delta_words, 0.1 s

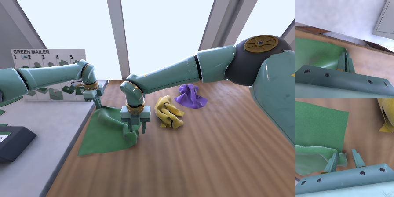R -46 403 236, 0 98 -17, 100 0 0, 44. L -279 415 398, 0 99 -11, 0 11 99, 2. Base. Head 0 42. Camera 433, 0 67 74, 100 0 0

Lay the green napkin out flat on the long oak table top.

R right 1 up 14 tipaway 2 L right 0 close 2 B500500500 E501500
